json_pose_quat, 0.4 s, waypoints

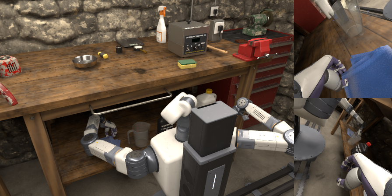R 198 -394 621, 0 -2 -100, 50 87 -1, 30, tips 15 24 125, 21 70 126, 4 69 125, -13 70 121, -28 72 109. L 664 205 446, 0 12 -99, -4 99 12, 20, tips 15 -29 124, 21 -64 125, 4 -65 125, -13 -64 122, -27 -67 110. Base. Camera -574 456 1477, 79 -35 -50, -41 -91 -2
{"right": {"position": [0.198, -0.394, 0.621], "rotation": [0.003, 0.256, 0.967, -0.007], "gripper": 0.030, "thumb": [0.015, 0.024, 0.125], "index": [0.021, 0.070, 0.126], "middle": [0.004, 0.069, 0.125], "ring": [-0.013, 0.070, 0.121], "little": [-0.028, 0.072, 0.109]}, "left": {"position": [0.664, 0.205, 0.446], "rotation": [0.001, 0.019, -0.998, -0.060], "gripper": 0.020, "thumb": [0.015, -0.029, 0.124], "index": [0.021, -0.064, 0.125], "middle": [0.004, -0.065, 0.125], "ring": [-0.013, -0.064, 0.122], "little": [-0.027, -0.067, 0.110]}, "base": [0.000, 0.000, 0.000]}

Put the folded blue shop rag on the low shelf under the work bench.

{"right": {"ring": [-0.013, 0.069, 0.121]}, "left": {"position": [0.664, 0.205, 0.444], "gripper": 0.007, "thumb": [0.015, -0.035, 0.124], "index": [0.021, -0.056, 0.125], "middle": [0.004, -0.058, 0.125], "ring": [-0.013, -0.055, 0.122], "little": [-0.027, -0.057, 0.110]}, "base": [0.000, 0.000, -0.001]}
